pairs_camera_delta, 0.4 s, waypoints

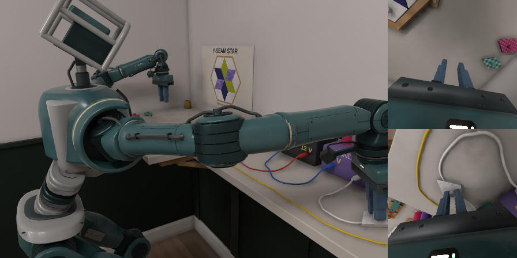R 381 171 596, 20 94 27, 8 -29 95, 13. L -146 -145 1402, 3 96 29, -68 -19 70, 26. Base. Camera 373, -3 -96 -29

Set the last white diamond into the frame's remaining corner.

R: position x=-4 y=-2 z=-2 rotation rx=+0.0 ry=+0.0 rz=+0.0 grip=-4 | L: position x=+0 y=+0 z=+0 | base forward=+0 left=+0 turn_left=+0.0
